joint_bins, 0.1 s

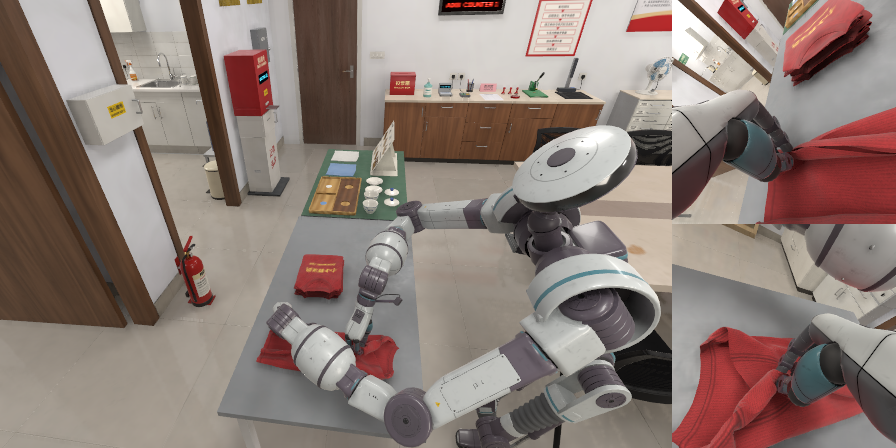R joints 84 38 -78 116 -126 62 -160, 589 31 45, -5 -7 -100, 54 84 -9, 0, tips 22 53 151, 30 70 154, 6 66 152. L joints 77 18 -47 69 67 -57 -46, 888 -20 33, 22 -7 -97, -32 94 -14, 0, tips 23 -51 152, 29 -71 155, 6 -67 153. Torso joints 452. Base. Camera 544 809 1075, 13 -82 -55, -99 -14 -2

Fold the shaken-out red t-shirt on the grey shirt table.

128 127 128 127 128 128 128 0 127 117 132 128 136 130 128 133 129 128 129 128 129 128 128 128 0 127 134 130 128 123 129 128 124 129 128 128 128 128
